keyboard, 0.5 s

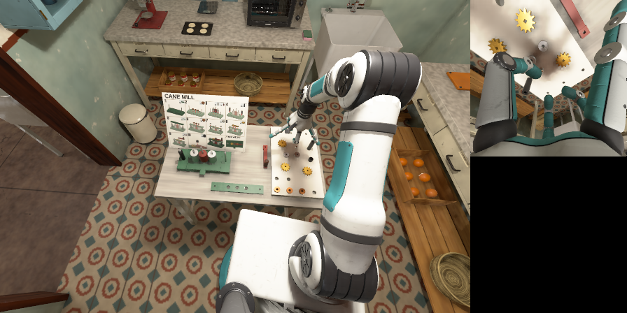R 286 785 567, -1 100 -1, 18 1 98, 47, tips 0 -31 133, 112 -36 130, 18 26 133, -18 25 133, -108 -35 133. Base. Camera 926, 0 87 50, 100 0 0

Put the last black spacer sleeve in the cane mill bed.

> d98 f46 w9 q1
